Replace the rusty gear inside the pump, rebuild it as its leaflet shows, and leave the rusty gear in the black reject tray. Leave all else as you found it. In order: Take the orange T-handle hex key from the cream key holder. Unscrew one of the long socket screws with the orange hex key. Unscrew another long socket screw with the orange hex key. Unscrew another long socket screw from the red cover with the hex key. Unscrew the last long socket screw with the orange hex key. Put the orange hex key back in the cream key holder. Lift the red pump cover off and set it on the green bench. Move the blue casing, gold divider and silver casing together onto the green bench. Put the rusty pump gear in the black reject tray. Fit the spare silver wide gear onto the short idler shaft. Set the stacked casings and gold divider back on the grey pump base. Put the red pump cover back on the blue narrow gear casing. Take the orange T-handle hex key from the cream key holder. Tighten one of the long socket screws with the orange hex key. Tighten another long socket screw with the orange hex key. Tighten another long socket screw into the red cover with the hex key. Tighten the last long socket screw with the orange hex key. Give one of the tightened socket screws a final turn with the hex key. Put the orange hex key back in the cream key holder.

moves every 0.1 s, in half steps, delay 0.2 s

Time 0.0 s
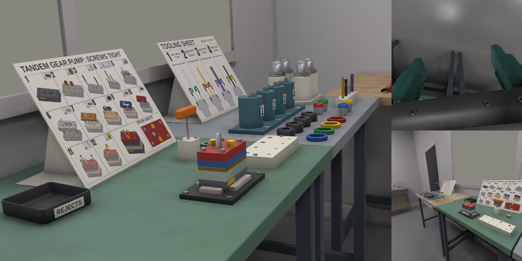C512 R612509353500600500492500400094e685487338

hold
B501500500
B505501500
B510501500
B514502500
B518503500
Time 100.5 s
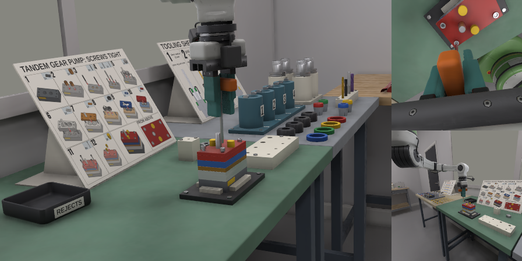C512 R511544479500600500582500557022e498475398

hold
R500510500
R500518500
R500516500
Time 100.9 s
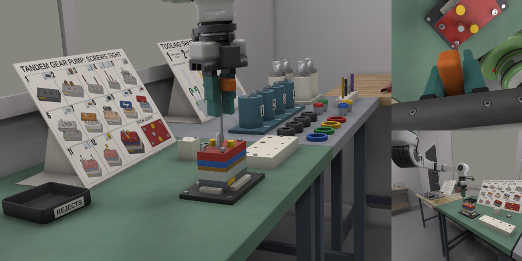C512 R511544479500600500584500555022e498474398

R500510500500496500500
R500506500500472500500
R500502500500440500500e502510496
R500502500500410500500
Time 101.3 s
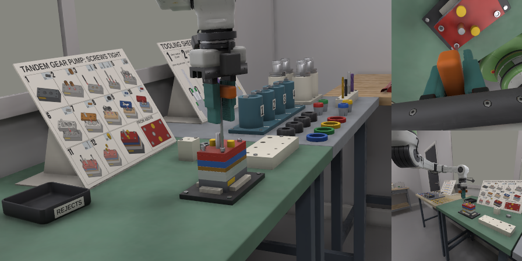C512 R511547479500600500582500558022e498477398

R500502500500392500500e502516496
R500502500500384500500
R500502500500380500500e502516496
R500502500500380500500
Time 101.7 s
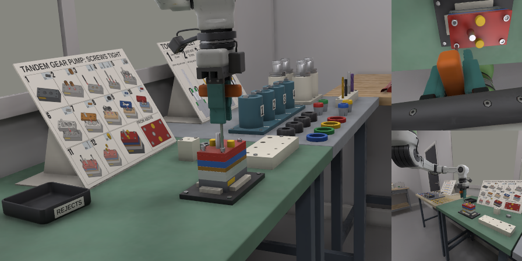C512 R510547479500600500527500596022e499479398

R500502500500380500500
R500502500500380500500e506526495
R500502500500380500500
R500502500500380500500e504520498
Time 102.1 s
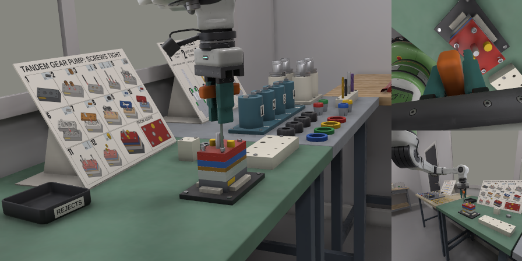C512 R510547479500600500442500582022e499484397

R500502500500380500500
R500502500500380500500
R500502500500380500500
R500502500500380500500e508530499
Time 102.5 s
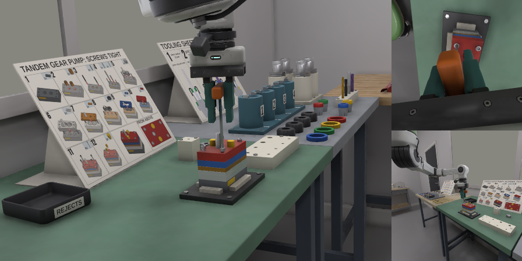C512 R510547479500600500400500507022e500488397

R500502500500380500500
R502502500500382500500
R502502500500382500500e508530499
R500502498500380500500
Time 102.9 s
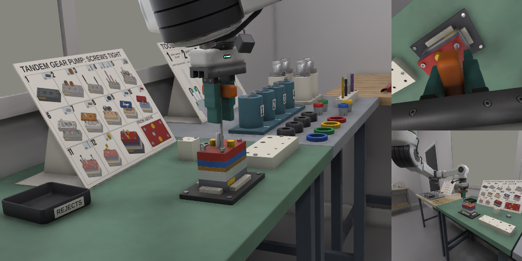C512 R510547479500600499432500427022e502495397

R500502498500380500500
R502502500500380500500
R502502500500380500500e515538504
R502502500500380500500
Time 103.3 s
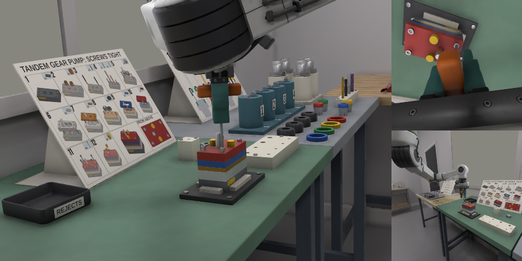C512 R510547479500600500524500403022e505505398

R500502500500384500500e515536504
R500502500500402500500e502504498
R502500500502424500500e489468489
R502496500500466500500e481448488
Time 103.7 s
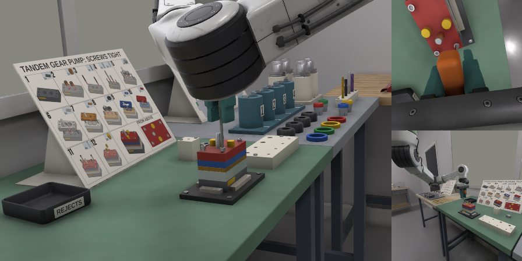C512 R510547479500600499583500445022e507510399

R500490500500506500500e479444494
R500486500500540500500e484452498
R500486500500564500500e490468497
R500488500500588500500e492470499
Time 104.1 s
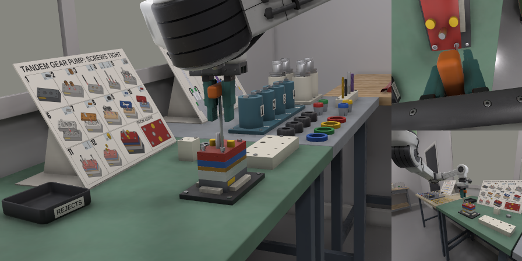C512 R510546479500600500591500459022e504501397

R500490500500606500500e490464501
R502494500500614500500e492468499
R500498500500616500500
R500498500500618500500
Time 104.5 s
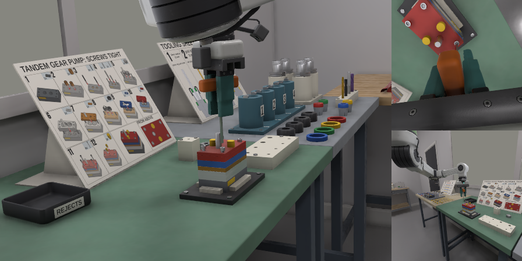C512 R511544479500600500544500410022e501494397

R500498500500618500500e494470501
R500498500500618500500
R500498500500616500500
R500500500500616500500e496476500
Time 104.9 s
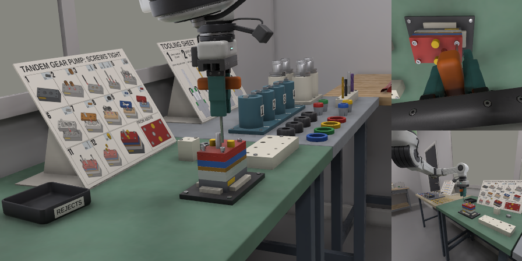C512 R510544479500600500460500408022e500488397

R500500500500618500500
R500498500500618500500
R500500500500616500500
R500500500500616500500
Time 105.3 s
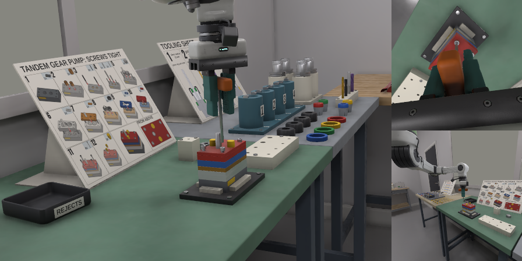C512 R510544479500600500404500472022e499483397

R500498500500618500500
R500498500500618502500
R502500500500618502500
R502500500500618500500e498484500
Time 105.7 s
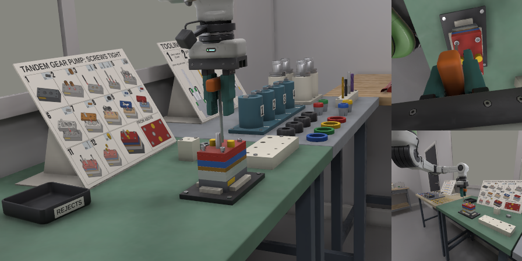C512 R510544479500600500423500564022e499481397

R500498500500616500500
R500498500500616500500
R500498500500618500500e498482504
R500500500500618500500
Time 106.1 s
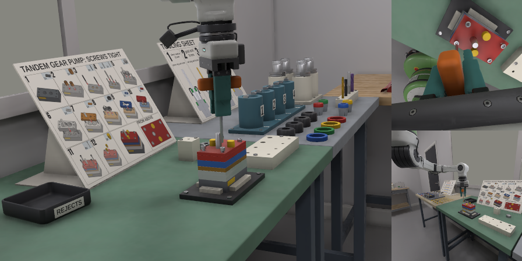C512 R510544479500600500488500599022e499478397

R500500500500614500500
R502500500500598500500e500490498
R502498500500576500500
R500498500500542500500
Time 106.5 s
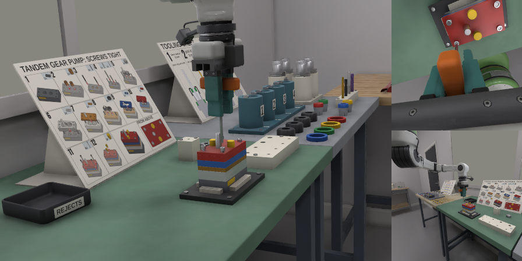C512 R510544479500600500566500575022e498476398

R500500500500514500500
R500498500500502500500
hold
R500500500
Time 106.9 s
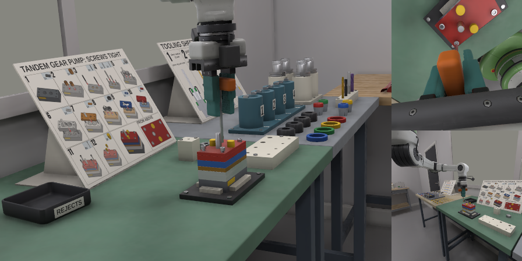C512 R511544479500600500584500554022e498474398

R500508500
R500518500
R500518500
R500510500500496500500
R500504500500472500500
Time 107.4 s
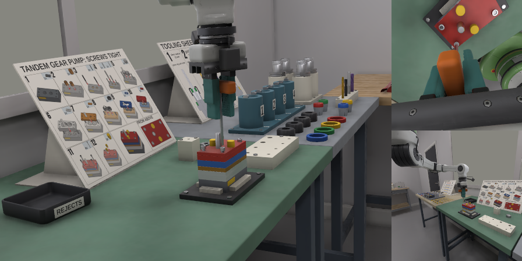C512 R511546479500600500584500555022e498475398

R500502500500442500500
R500502500500414500500e502514498
R502502500500392500500
R500502500500384500500
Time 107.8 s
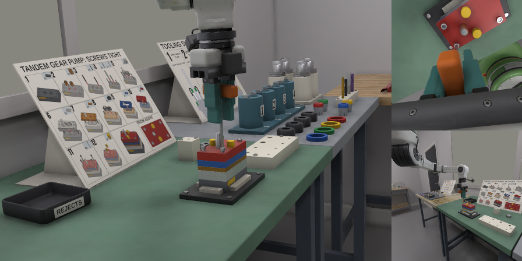C512 R510547479500600500571500571022e499478398

R500502500500382500500e504520498
R500502500500382500500
R500502500500382500500
R500502500500382500500e504522498
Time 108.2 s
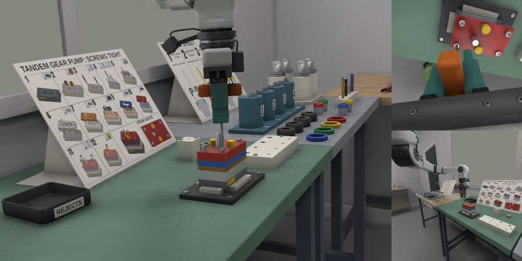C512 R510547479500600500497500600022e499481397

R500502500500382500500
R500502500500382500500
R500502500500382500500
R500502500500382500500e508532499
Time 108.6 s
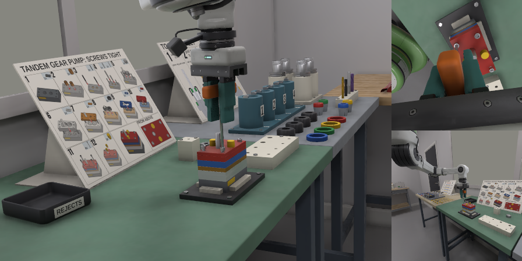C512 R510547479500600500421500562022e500486397

R500502500500382500500
R500502500500382500500e508530499
R500502500500382500500
R502502500500382500500
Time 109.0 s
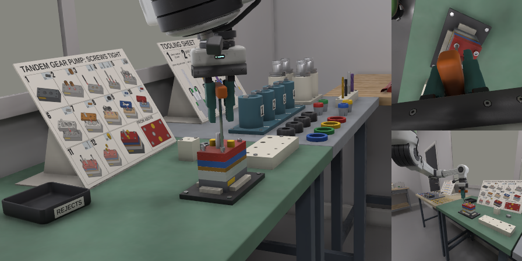C512 R510547479500600500402500480022e502493397

R502502500500382500500e512536501
R502502500500382500500
R500502500500382500500
R500502500500382500500e515540504
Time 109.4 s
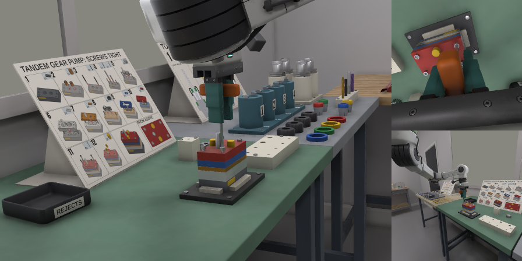C512 R510547479500600500453499412022e504500398

R502502500502382500500
R502502500502386500500e517538504
R500502500500392500500e504510500
R500502500500406498500e491478495
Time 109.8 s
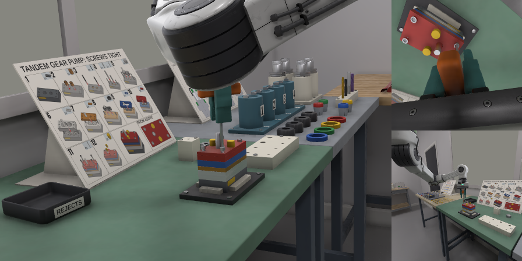C512 R510547479500600500537500407022e507508399

R500502500500420500500e485458490
R502502498500450500500e487464491
R502502500500480500500
hold
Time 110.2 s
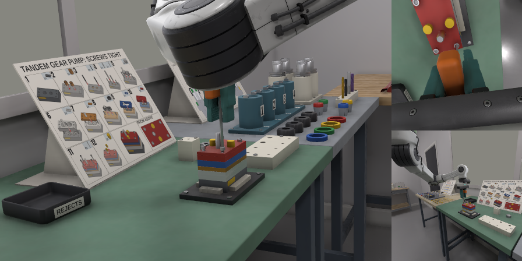C512 R510547479500600500588500453022e506506398

R500502500
hold
R500496500500508500500
R500490500500520500500e490472501
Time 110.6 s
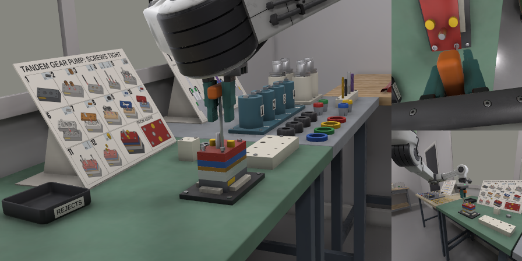C512 R510547479500600500592500461022e505503398

R502488500500540500500e483450494
R502492500500560500500e485452496
R500492500500582500500e490466499
R500490502500602500500e490466501
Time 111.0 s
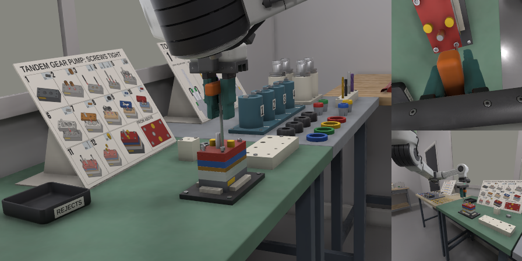C512 R511545479500600500582500442022e503498397

R503488506500614500500e489464505
R505486507500618500500e489466507
R505488509500618500500e489468513
R505492511500616498500e491474511
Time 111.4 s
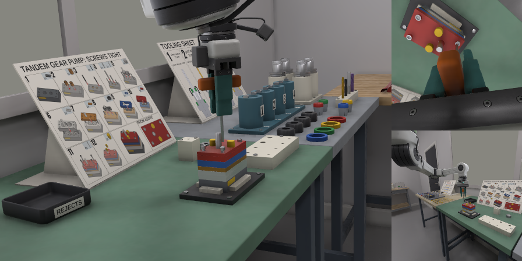C512 R511544480500600500519500402022e501490398

R508494513500616500500e492476517
R508498515500616500500e492480519
R510500517500618500500e490478521
R510498519500618500500
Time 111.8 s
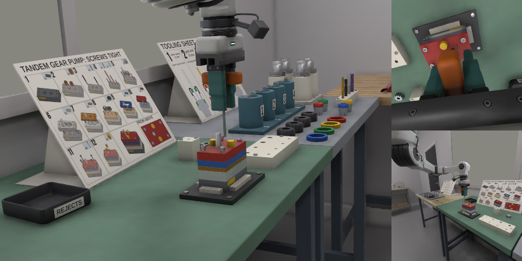C512 R512542482500600500437500422022e499484400

R510498519500618500500
R510498521500616500500
R510500521500616500500
R512500521500618500500
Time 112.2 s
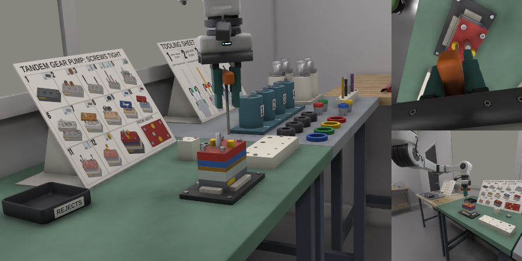C512 R514542486500600500400500498022e497481405

R512500519500618500500
R510498519502616500500
R510498519502616500500e497486523
R510498519500618500500e495480523
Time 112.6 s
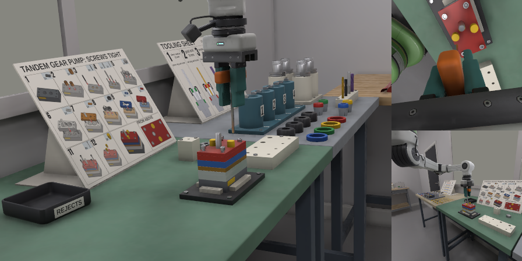C512 R517542491500600500442500582022e495479411

R508500517500618500500e497486525
R508500515500616500500e496486517
R508498513502616500500e498486514
R507498511502618500500e500490516
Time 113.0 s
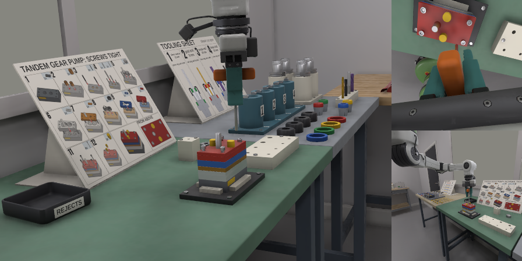C512 R518542494500600500515500599022e495476415

R505500507500618500500e500492514
R503500506500616500500e499490510
R502500504500602500500
R502498502500582500500
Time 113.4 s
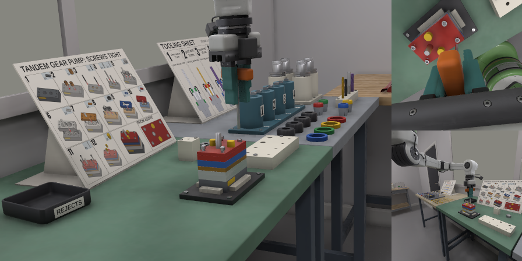C512 R520542497500600500585500552022e494474418

R502498500500550500500
hold
hold
R500500500500500500500
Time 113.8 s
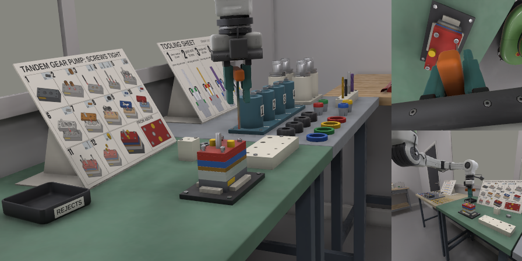C512 R520542497500600500600500504022e494473419

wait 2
R500510500
R500522500
R500524500
R500518500
